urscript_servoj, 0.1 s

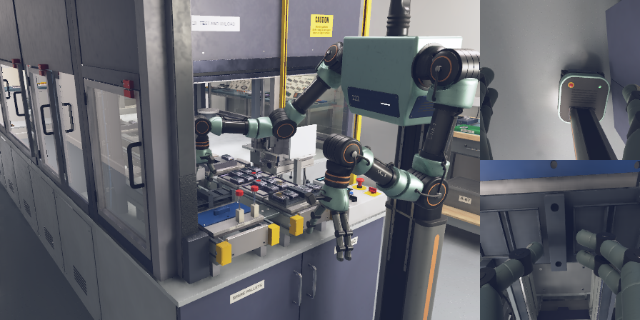R joints 26 26 69 23 -96 -25, 537 -445 247, 0 0 -100, 96 26 0, 33, tips 0 -26 145, 12 25 147, -12 25 147. L joints 2 -3 120 -3 -114 89, 430 230 309, 13 1 -99, 2 -100 0, 126, tips 0 75 145, 12 -74 147, -12 -74 147. Torso joints 931. Base. Camera 990 1003 798, -37 -88 -29, -92 39 0
servoj([0.4514, 0.4602, 1.1998, 0.4100, -1.6832, -0.4311]) # right
rq_move(188) # right
set_thumb([0.000, -0.026, 0.145]) # right
set_index([0.012, 0.025, 0.147]) # right
set_middle([-0.012, 0.025, 0.147]) # right
servoj([0.0370, -0.0438, 2.0910, -0.0536, -1.9956, 1.5598]) # left
rq_move(0) # left
set_thumb([0.000, 0.075, 0.145]) # left
set_index([0.012, -0.074, 0.147]) # left
set_middle([-0.012, -0.074, 0.147]) # left
set_torso([0.931])
set_base([0.000, 0.000, 0.0000])

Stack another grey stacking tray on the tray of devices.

servoj([0.4444, 0.4642, 1.2111, 0.4151, -1.6858, -0.4280]) # right
rq_move(187) # right
servoj([0.0315, -0.0443, 2.0990, -0.0542, -1.9970, 1.5591]) # left
